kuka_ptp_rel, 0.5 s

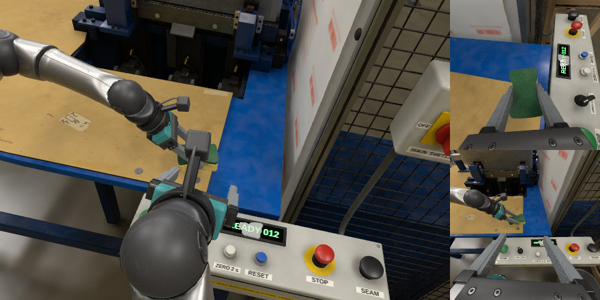R joints 60 53 -25 133 -98 84 29, 393 -92 291, 55 56 -63, 66 -75 -9, 80. L joints 79 52 -89 108 -121 51 37, 517 109 84, 56 -31 -77, -49 -87 0, 45. Torso joints 280. Camera 220 -332 695, 44 51 -74, 82 -56 10

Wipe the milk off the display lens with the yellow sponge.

L: PTP_REL {A1 -0.31, A2 -2.01, A3 0.17, A4 0.13, A5 -1.67, A6 1.16, A7 2.29}
L: GRIP(43.9)
